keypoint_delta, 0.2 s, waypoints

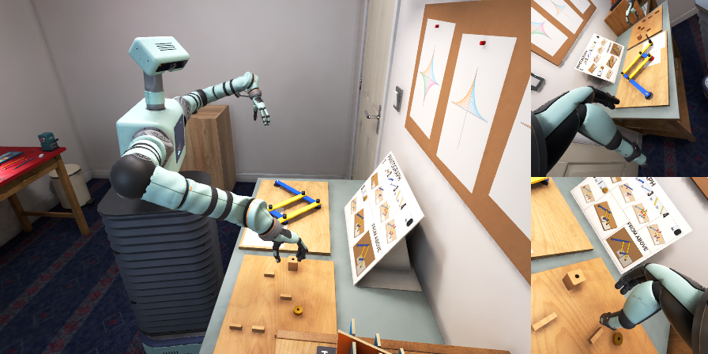R 38 612 671, 0 100 0, 99 0 17, 45, tips 12 10 104, 18 68 105, 3 68 105. L -46 461 1475, 0 100 0, -57 0 82, 81, tips 13 10 103, 18 -89 104, 3 -90 105. Base. Camera 734, -2 46 89, 100 5 0

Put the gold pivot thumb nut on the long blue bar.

R513532433504501515497501485t500500500i500500500m500499500 L500500501500501499500500499 B500499500
